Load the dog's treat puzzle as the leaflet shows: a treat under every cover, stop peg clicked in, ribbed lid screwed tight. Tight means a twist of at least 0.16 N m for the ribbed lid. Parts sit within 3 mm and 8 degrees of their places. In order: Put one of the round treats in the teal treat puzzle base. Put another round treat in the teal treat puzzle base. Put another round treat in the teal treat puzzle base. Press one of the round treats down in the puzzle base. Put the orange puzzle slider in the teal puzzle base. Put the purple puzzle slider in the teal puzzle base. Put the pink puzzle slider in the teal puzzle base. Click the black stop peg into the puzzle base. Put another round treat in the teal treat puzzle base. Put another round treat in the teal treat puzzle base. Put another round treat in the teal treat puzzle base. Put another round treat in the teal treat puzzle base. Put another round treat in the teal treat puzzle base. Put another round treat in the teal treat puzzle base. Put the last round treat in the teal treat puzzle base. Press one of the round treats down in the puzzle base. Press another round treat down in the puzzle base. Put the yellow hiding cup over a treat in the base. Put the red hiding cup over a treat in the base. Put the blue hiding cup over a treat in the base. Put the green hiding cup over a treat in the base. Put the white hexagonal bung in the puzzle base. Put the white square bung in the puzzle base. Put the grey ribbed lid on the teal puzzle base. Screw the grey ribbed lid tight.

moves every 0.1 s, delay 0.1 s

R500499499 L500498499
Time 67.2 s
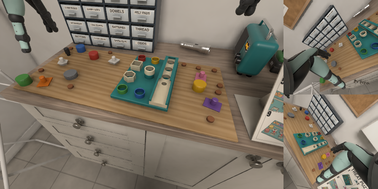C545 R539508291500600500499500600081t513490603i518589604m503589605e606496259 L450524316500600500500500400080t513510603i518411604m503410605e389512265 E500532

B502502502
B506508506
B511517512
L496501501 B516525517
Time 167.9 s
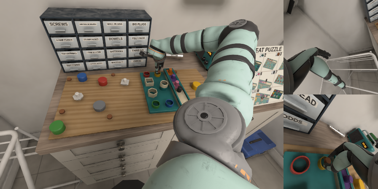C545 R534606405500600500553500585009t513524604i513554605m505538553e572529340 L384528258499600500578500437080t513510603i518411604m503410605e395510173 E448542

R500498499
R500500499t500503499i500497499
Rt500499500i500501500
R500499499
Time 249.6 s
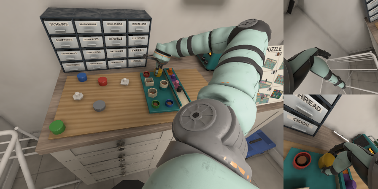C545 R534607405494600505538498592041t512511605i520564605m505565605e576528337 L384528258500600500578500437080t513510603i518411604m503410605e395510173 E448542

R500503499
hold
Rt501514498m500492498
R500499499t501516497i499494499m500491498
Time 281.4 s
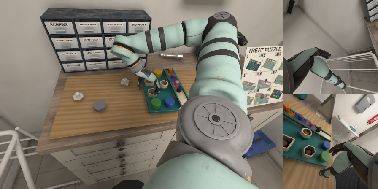C545 R510592353501600502598499478060t513503605i520576606m505576605e554527347 L384529258500600500578500437080t513510603i518411604m503410605e395510173 E448542

R456493518500486500500
R456495516501485500500
R455497508501485501500
R454499499500485501500
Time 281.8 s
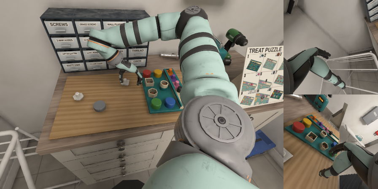C545 R490590359501600502600499500060t513503605i520576606m505576605e535526350 L384528258500600500578500437080t513510603i518411604m503410605e395510173 E448542

R455502490500485501500
R455505483500486501500
R455507485500486501500
R454509490500485501500
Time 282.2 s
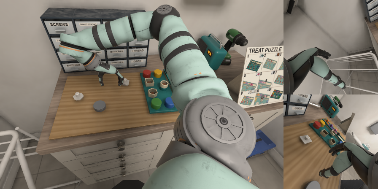C545 R472592355501600501598499519060t513503605i520576606m505576605e521527349 L384528258500600500578500437080t513510603i518411604m503410605e395510173 E448542

R454511496500486501500
R454512501500486501500
R454514503500485501500
R456515503500485501500
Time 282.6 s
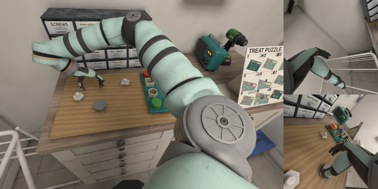C545 R449598354501600500590499543060t513503605i520576606m505576605e497532341 L384529258500600500578500437080t513510603i518411604m503410605e396510173 E448542

R462516503501485501500e467521483
R469516503501486501500
R481513502500490501500
R492509501500494501500
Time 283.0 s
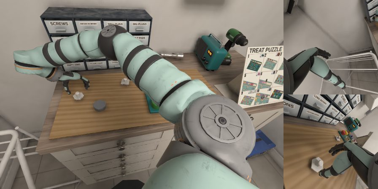C545 R435604355501600500580499559060t513503605i520576606m505576605e487538335 L384528257500600500578500437080t513510603i518411604m503410605e396510173 E448542

R498505500
hold
hold
hold
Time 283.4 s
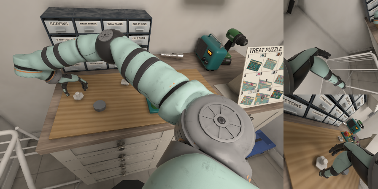C545 R434606355501600500579500561060t513503605i520576606m505576605e486539334 L384528257500600500578500437080t513510603i518411604m503410605e396510173 E448542

hold
hold
R502499501
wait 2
R502498500
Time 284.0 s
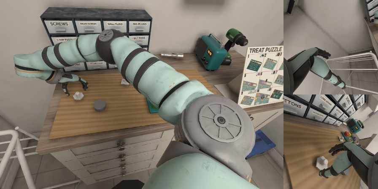C545 R434606356500600500579500561060t513503605i520576606m505576605e486540334 L384528257500600500578500437080t513510603i518411604m503410605e396510173 E448542

hold
R501500499t500503500i500499500m500497500
R500508500t500508500i500493500m500492500
R500515501t500512500i500489500m500488500
R500511500t500511500i500490500m500488500
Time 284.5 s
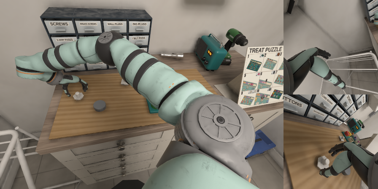C545 R434610356501600500579500561047t513509605i520570606m505569605e485542334 L384528257500600500578500437080t513510603i518411604m503410605e396510173 E448542

R501503500t500511500i500489500m500488500
Rt500510500i500487500m500488500
Rt500510500i500487500m500488500
Rt500511500i500490500m500495500
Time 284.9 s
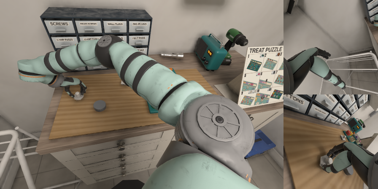C545 R434611356500600500579500561021t513522605i521556606m505554606e485543334 L384528257500600500578500437080t513510603i518411604m503410605e396510173 E448542

Rt500507500i499493500m500494500
Rt500502500m500498500
R502498500t500504498i499496498m500495498
R507496500500502501500t501511496i499494497m500493496
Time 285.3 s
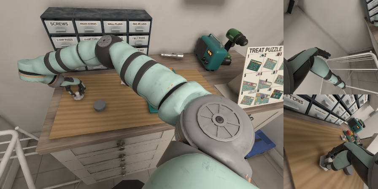C545 R434611356500600500579500561013t513525605i520550606m505551606e485543334 L384528257500600500578500437080t513510603i518411604m503410605e396510173 E448542

R514493501500504501500t501516494i499493497m500492496
R526489502500505500500t501511497i499497499m500495498
R538487503500506500500t501512496i499496498m499494497
R547487504500507500500t501513496i499495498m499493497
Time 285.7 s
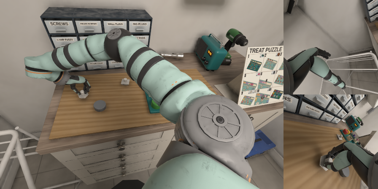C545 R442608357500600500583500556011t513527604i520549605m506551605e491540338 L384528257500600500578500437080t513510603i518411604m503410605e396510173 E448542

R552488505500508499500t501514495i499494498m499492496
R553488506499508499500e544492518
R552489506499508499500e546494515
R552490508499508499500e543490510
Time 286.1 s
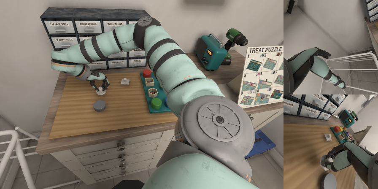C545 R467603360499600501589500545010t513527604i520549605m504551605e515533349 L384528257500600500578500437080t513510603i518411604m503410605e396510173 E448542

R552490510499508499500e544491508
R552490511500507499500e546493504
R552492512500507499500e543491500
R552492511500508499500e543491497
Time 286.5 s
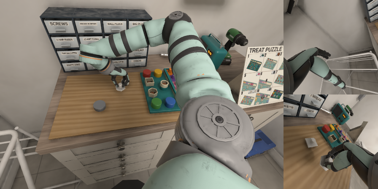C545 R490599365499600501594500535010t513527604i520549605m504551605e536529350 L384528257500600500578500437080t513510603i518411604m503410605e395510173 E448542

R552493508499508499500
R553495503499508499500
R552497497500507499500t500513495
R545499493500507500500
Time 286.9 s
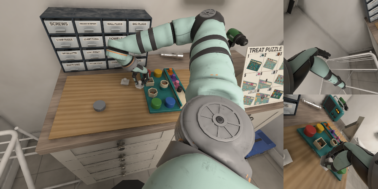C545 R512597366500600500597500524010t513527604i520549605m504551605e557527346 L384528258500600500578500437080t513510603i518411604m503410605e395510173 E448542

R536502492500507500500
R523504495500505499500
R512505498500503499500t499511497i499496499m501493498
Rt499509498i499497499m501495498
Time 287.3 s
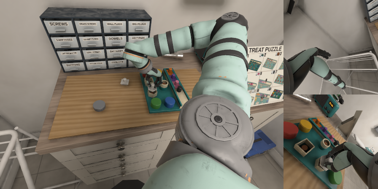C545 R523600365500600500599500517010t513527604i520549605m505551605e565527343 L384528258500600500578500437080t513510603i518411604m503410605e395510173 E448542

R501499499
Rm500494497
Ri500497499
hold
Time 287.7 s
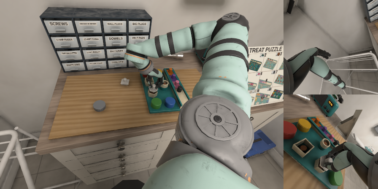C545 R524600365500600500599500517011t512526604i520549605m506551605e566527343 L384528258500600500578500437080t513510603i518411604m503410605e395510173 E448542

hold
R500498498
R499498498
hold
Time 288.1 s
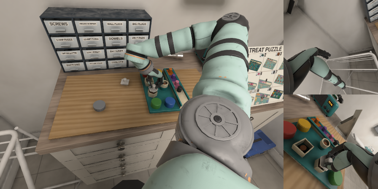C545 R524600364500600500599500517011t512526604i520549605m506551605e565527343 L384528258500600500578500437080t513510603i518411604m503410605e395510173 E448542

hold
hold
R501500498499502500500
R501502498499504499500
R501504499
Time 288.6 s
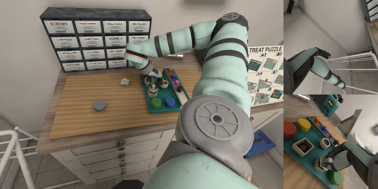C545 R524600364500600499599500515011t512526604i520549605m506551605e564527343 L384528258500600500578500437080t513510603i518411604m503410605e395510173 E448542

R501505499500501500500
R501504499
R501502499
hold
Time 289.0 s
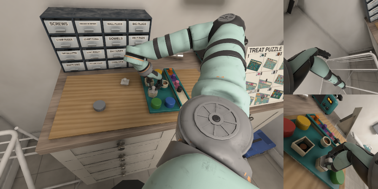C545 R524603364501600499599500513011t512526604i520549605m506551605e564528344 L384528258500600500578500437080t513510603i518411604m503410605e395510173 E448542

R500499499t501510497m499493497
hold
hold
Rt501507498i499498500m500495498
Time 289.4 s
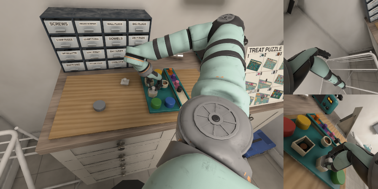C545 R524603364501600499599500513011t512527604i520549605m505551605e564528344 L384528258500600500578500437080t513510603i518411604m503410605e395510173 E448542

Rt500502500i500499500m500498500
Rt500499500i500501500m500501500
Rt500499500m500501500
Rt500498500i500502500m500502500
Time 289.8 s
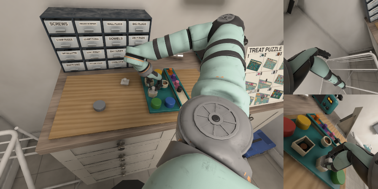C545 R524603364501600499599500513012t513525605i520549605m505552606e564528344 L384528258500600500578500437080t513510603i518411604m503410605e395510173 E448542

Rt500498500i500503500m500503500
Rt500494500i500508500m500506500
Rt500491500i500512500m500510500
hold
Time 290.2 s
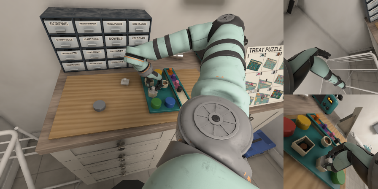C545 R524603364501600499599500513019t512523605i520553605m505555605e564528344 L384528258500600500578500437080t513510603i518411604m503410605e395510173 E448542

hold
hold
hold
hold
hold
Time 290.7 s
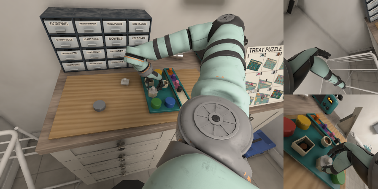C545 R524603364501600499599500513036t512515605i520563605m505563605e564528344 L384528258500600500578500437080t513510603i518411604m503410605e395510173 E448542

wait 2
R501497498
R501492498
R498486501500498500500
R489483511500497500500
R480484520500497500500
